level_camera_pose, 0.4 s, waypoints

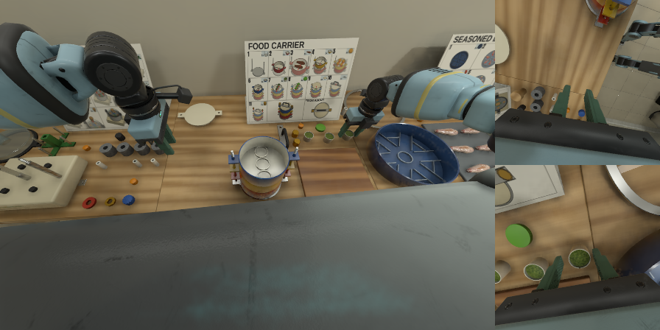R 420 530 453, 0 100 0, 100 0 6, 55. L -208 356 265, 1 100 0, 10 0 -100, 27. Base. Head -6 60. Camera 558, 0 87 50, 100 0 0
R605632363500600500600500506055 L448589316501600500510500400027 B500500500 E500500

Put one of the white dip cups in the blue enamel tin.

R605632363500600500600500506053 E501500
